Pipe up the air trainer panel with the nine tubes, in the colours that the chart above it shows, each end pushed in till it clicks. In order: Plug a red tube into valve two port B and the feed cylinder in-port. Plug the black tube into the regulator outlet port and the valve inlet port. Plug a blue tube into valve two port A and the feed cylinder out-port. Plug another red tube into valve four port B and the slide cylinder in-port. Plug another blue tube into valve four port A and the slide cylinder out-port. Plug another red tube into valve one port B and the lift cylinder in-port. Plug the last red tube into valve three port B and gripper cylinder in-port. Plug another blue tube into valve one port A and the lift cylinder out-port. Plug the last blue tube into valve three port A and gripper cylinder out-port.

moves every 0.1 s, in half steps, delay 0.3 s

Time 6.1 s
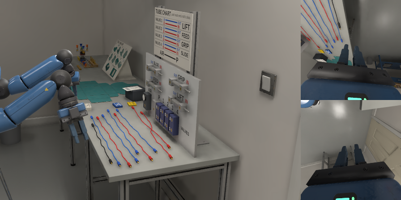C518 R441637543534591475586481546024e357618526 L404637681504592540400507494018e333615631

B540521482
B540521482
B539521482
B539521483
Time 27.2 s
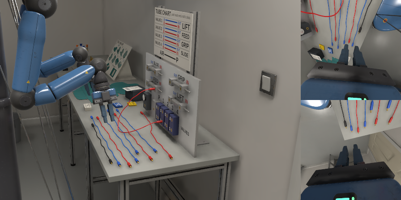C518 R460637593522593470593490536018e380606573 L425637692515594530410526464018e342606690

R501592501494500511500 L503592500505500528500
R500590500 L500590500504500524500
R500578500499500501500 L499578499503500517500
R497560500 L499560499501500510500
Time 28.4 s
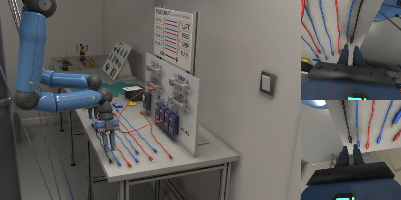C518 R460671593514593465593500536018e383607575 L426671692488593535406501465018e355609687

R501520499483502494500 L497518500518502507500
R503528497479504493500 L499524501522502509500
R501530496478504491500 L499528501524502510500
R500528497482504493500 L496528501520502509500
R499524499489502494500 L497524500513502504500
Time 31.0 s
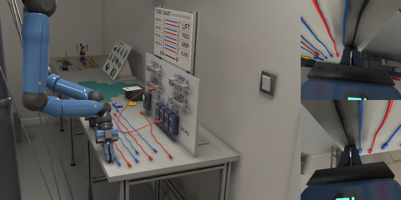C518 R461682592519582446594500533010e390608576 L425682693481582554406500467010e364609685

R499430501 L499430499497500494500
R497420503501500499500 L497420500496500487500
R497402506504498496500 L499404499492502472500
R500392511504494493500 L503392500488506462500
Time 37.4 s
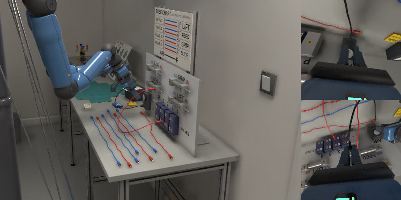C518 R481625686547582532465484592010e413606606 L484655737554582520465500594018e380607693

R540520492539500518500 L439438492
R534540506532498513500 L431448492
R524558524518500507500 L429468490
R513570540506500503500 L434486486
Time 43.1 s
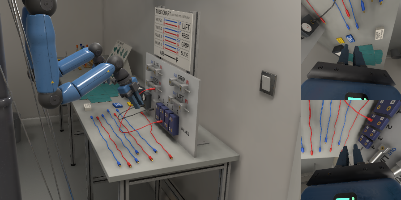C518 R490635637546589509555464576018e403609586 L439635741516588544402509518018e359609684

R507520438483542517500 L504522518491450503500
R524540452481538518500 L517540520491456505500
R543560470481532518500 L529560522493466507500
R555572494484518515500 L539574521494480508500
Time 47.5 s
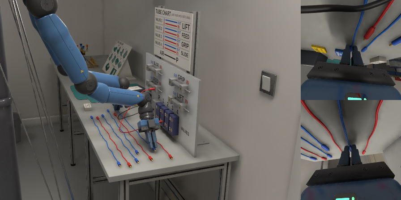C518 R506678619522582447592500539010e432601607 L451678752478582553408500462011e392603696

R402444473497490500500 L423438463501510501500
R413438487499482501500 L437424461501520501500
R442436512499468501500 L470416463501534501500
R474438533499458501500 L503414466500544503500
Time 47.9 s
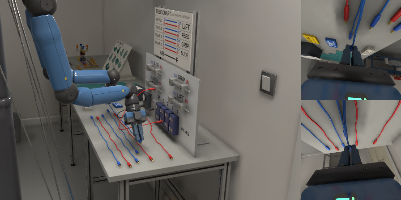C518 R489666613523582448592500540010e413607595 L437666746479582553407501463011e374608689

R492440547499454501500 L522414468500550503500
R499444551499452501500 L529418469500550500500
R500448552500452500500 L530420471500550500500
R502450554500452500500 L529422469499552501500
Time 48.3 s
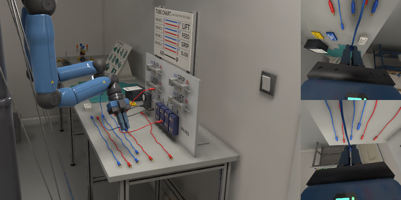C518 R476652615534582454580500560010e401609585 L430648738493582557401501486011e358609684

R503454555500452500500 L529428469500550500500
R509458558501452499500 L532436472500550500500
R513466562500452500500 L536444474500550500500
R519474565500452500500 L539450474500550500500
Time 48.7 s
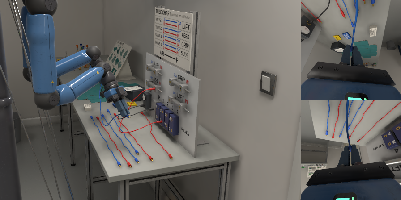C518 R476640627548582469553501585010e400609583 L436631731515582555403500525011e353608684

R524480568500452500500 L540458475500550500500
R527486571501452501500 L541466477500550500500
R533494574503454500500 L543472478500550500500
R540504576501454499500 L541476480500548500500
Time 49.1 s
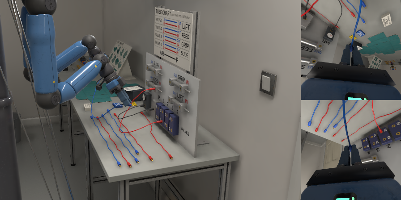C518 R478633641556582489518501598010e401609585 L444618725535582546420500560011e355609684

R547518572500460500500 L543480484500542500500
R553530563500468500500 L541486491500534500500
R557544548500478500500 L535494496499522499500
R557554534503490500500 L528498503499510499500
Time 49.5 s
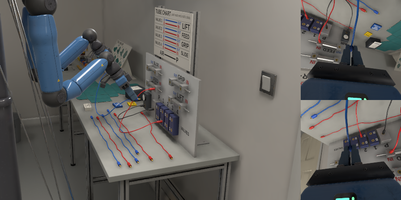C518 R485631657557582510482501598010e406609591 L453611720549582530448500586011e361609685

R556558527503496500500 L525500506500504500500
R553558521 L523502506
R544550514 L515502505
R534538509 L510500504
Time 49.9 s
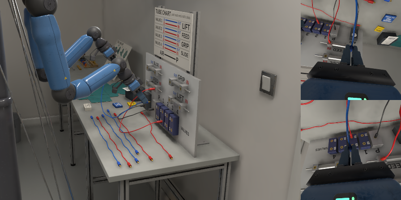C518 R498641669554582519465501594010e414607599 L461609719554582520465500594011e368609687

R524528508 L504500501
R518522505
R510512502
hold
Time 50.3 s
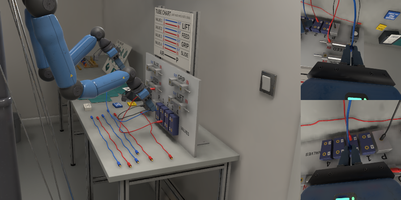C518 R508652673554582520464500593010e420605604 L465610720554582520465500594011e372608688

hold
R504500501 L500500500
R511500503
R515500505
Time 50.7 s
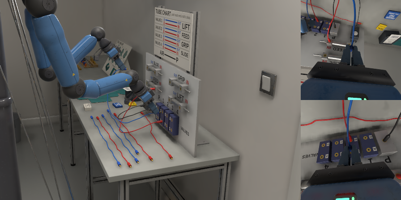C518 R511655674554582520465500594010e422604606 L465610720554582520465500594011e372608688

R515500505
R515498505
R520498506500500497500
R522498509
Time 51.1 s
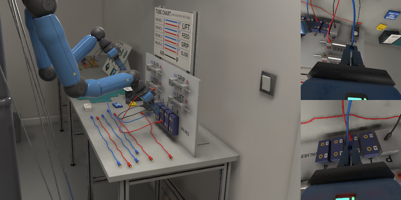C518 R513655674554582520465500594010e424603607 L465610720554582520465500594011e372608688

R525498509503502494500
R524498508
R517498506501500496500
hold
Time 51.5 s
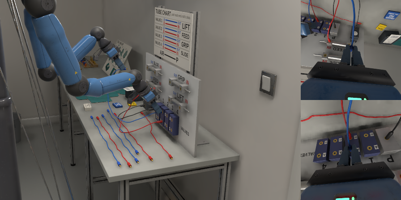C518 R514655675553582520464501593010e426602609 L465610720554582520465500594011e372608688

hold
hold
R510498502501500499500
R503500500500500500510
R503500500500500500508
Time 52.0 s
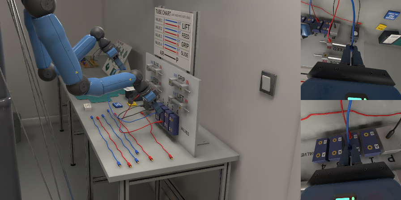C518 R515655675554582520465501594010e426602609 L465610720554582520465500594011e372608688

R503500500
R503500500
R497496500
R489482497
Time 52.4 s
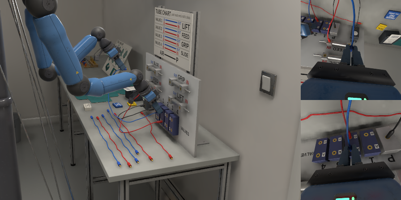C518 R515655675553582520465500593011e426602609 L465610720554582520465500594011e372608689

R479466493 L501500501
R469454488 L510504504
R459446486 L521510507
R445436481 L534518512
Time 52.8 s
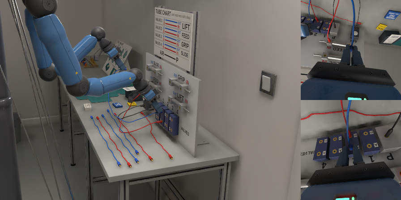C518 R514652675553582520465500594018e425602608 L465610720554582520465500594011e372608689

R433428473499502499500 L544524516
R427436470 L544528516
R427452468500500500500 L539532515
R427472465 L535536513
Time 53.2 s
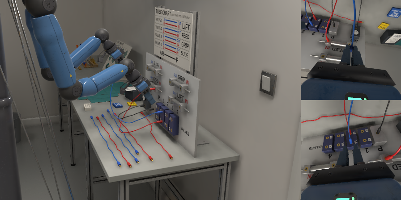C518 R503639671554582520465500594018e419605603 L471613723554582520465500594011e375608690

R427488462 L530538510
R429496460 L528540509
R430500462 L527538510
R438502468 L525534509
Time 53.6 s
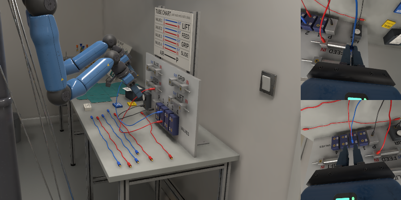C518 R487630664554582520465500594018e409608595 L480621726554582520465500594011e380607691

R452502474 L522530509
R471502484 L521522507
R489500494 L521514507
L518508507
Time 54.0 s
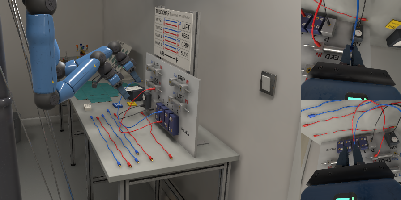C518 R473629656554582520465500594018e400609583 L486629728554582520465500594011e382606692

R500500500 L514502506
L514498506
L514498506
L515498507
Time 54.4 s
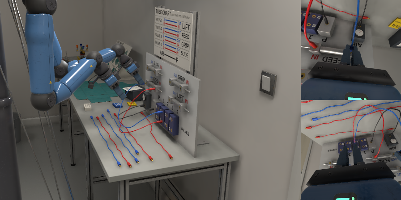C518 R470630654554582520465501594018e398609580 L490632730554582520465500594011e385606693

L520498509
L522498509501500496500
L527498510503500494500
L524498510
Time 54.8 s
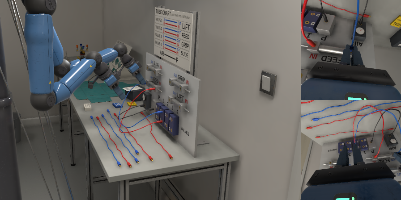C518 R470629654554582520465500594018e397609580 L493632731553582520465500594010e388605694

hold
hold
hold
hold
R510504504
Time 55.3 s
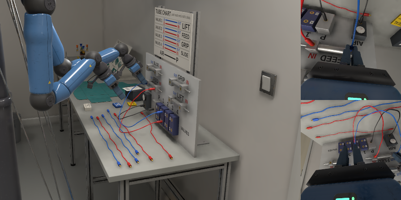C518 R469629654554582520465501594018e397609580 L494632731553582520465500594010e390604695

R513504504
hold
hold
hold
L513498504501498496500
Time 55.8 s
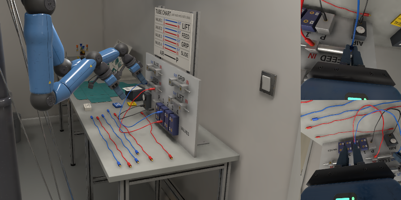C518 R470629654554582520465501594018e398609580 L494632731553582520465500594010e390604695

L504498501500498497510
L504500501501500499508
hold
L503500500
L499498499
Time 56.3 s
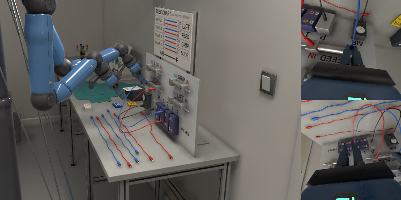C518 R471630654554582520465501594018e398609580 L494632731553583520465500594010e390604695

L487482496
L475464491499500501500
L458454485
R500498497501502501500 L440452478
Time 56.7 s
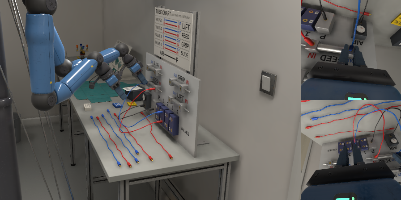C518 R471630654554582520465501594018e398609580 L495632731553582520465500594018e390604695

R505496485504512501500 L426454469493490498500
R512492469507524502500 L419456465489476497500
R519490454510534502500 L433470468485466495500
R524486444511542500500 L455486474480460494500
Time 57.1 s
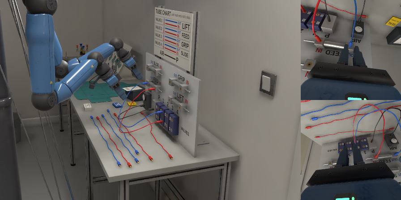C518 R471630654554582520465500594018e398609580 L485623728553582520465500594018e384606693

R527486441513544502500 L469496480477456494500
R527488441513544502500 L476500481477454494500
R527488441513544502500 L479502484477456494500
R524486441513544502500 L479502484477456494500
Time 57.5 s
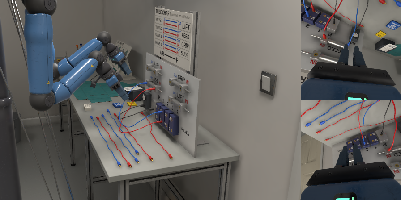C518 R475628645557581512489493599018e396609579 L471616721551583523444512582018e375608689

R522486440513544502500 L478502483477456494500
R522488440513544502500 L476500481479456493500
R524486441511546500500 L478500483479456493500
R524486441511546500500 L478502483477456494500
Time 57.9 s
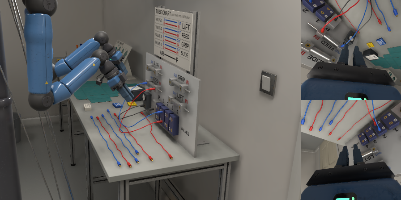C518 R481625632558582501523482596018e395609579 L466616717547585525421528555018e372608687

R524488441513544502500 L479500481477456494500
R522488442513544502500 L479500481479456495500
R521486441511544503500 L479502481479456495500
R521486441511544503500 L478502483479456493500
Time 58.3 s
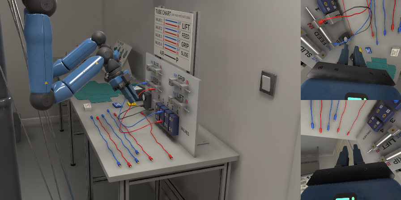C518 R485622620556583491551475582018e396609581 L461616714543586527411538524018e369609687

R519488442513544502500 L478502483479456493500
R519488445511542500500 L481500483480458494500
R516490456508534500500 L483500486483466494500
R512494469507524502500 L487500490487476496500
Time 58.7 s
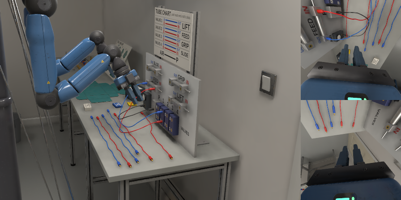C518 R490620607549585482576469558018e401609585 L457617710538589526411543486018e367609686

R506496483504512501500 L494500494493488498500
R501498496500504500500
hold
hold
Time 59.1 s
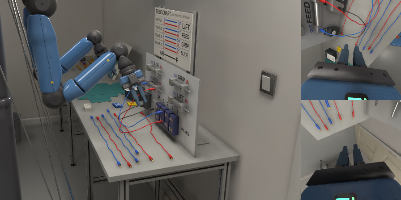C518 R494617596542587476589466531018e407609587 L453617706536590524421543456018e366609686

hold
hold
R497500500
R494498497
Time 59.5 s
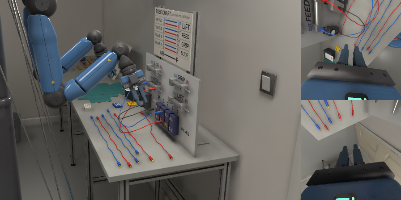C518 R495617595541588475590466528018e407609587 L452617706535591524423542453018e366609686

R494498497
hold
hold
hold
R500504500 L500506500
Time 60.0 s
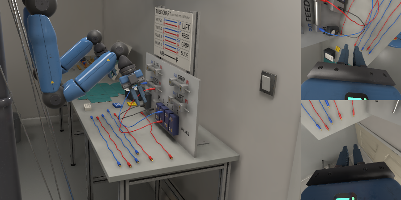C518 R494617594541588475590466528018e407609587 L452617706535591524423542453018e366609686

R500516500e500518500 L500518500e500518500
R500532500e501536501 L499532499e503536500
R500546500e500544500 L500544500e500544500
R500552500e496542499 L501552501e494542500
R500548500e496542499 L500548500e497542500
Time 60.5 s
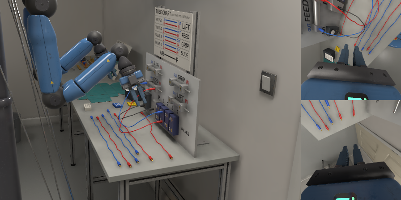C518 R494619594541588475590466528018e406610587 L452619706535591524423542453018e366610686

R500540500e500542500 L499540499e500542500
R500538500e501542501 L500540500e503542500
R500534500e504542501 L500534500e506542500
R500522500e507534502 L500520500e510534502
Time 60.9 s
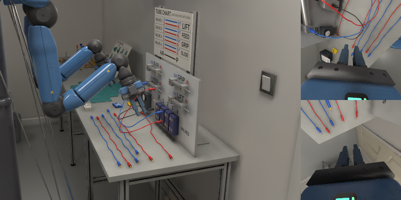C518 R494630594541588475590466528018e406620586 L452630706535591524423542453018e365620686

hold
hold
hold
hold
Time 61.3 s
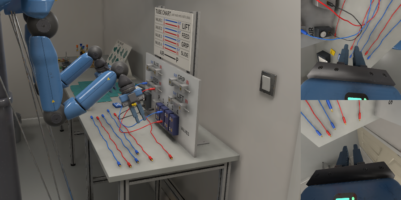C518 R494637594541588475590466528018e407629587 L452637706535591524423542453018e366629686

hold
R518512507497500506500
R536526515496500513500
R558538522494500517500
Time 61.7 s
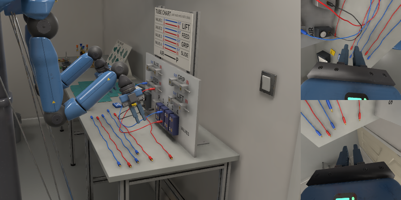C518 R494637594541588475590466528018e407629587 L452637706535591524423542453018e366629686

R573548527493500521500
R576554530492498524500
R572556528494498523500
R560556522494500517500
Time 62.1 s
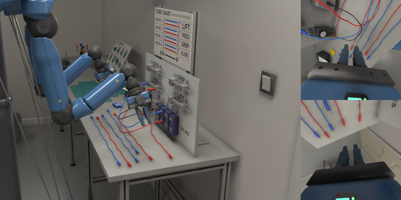C518 R502642597534590472592474529018e416628590 L452637706535591524423542453018e366629686

R548556518496500513500
R536560515497498511500
R531562512498498507500
R522552509499500504500
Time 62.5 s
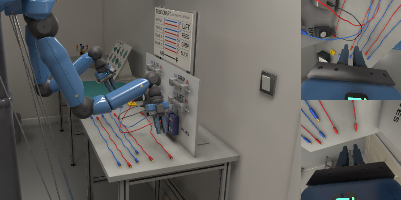C518 R517655603518592467595492530018e434622597 L452637706535591524423542453018e366629686

R514538506500500503500
R508522503
R504510501500500500500
hold
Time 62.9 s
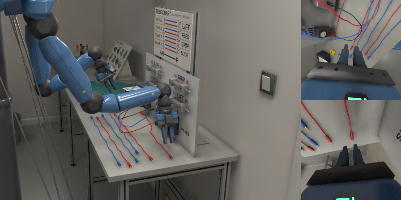C518 R524668606512593464595499530018e442618600 L452637706535591524423542453018e366629686

R500500500
hold
hold
hold
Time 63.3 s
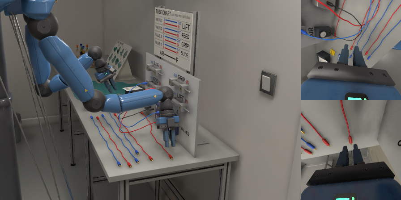C518 R526671606511593464595500530018e444617600 L452637706535591524423542453018e366629686

R501510499492502497500
R501518499482502495500
R501524499477502494500
R501528499476504492500
R499528499480504494500
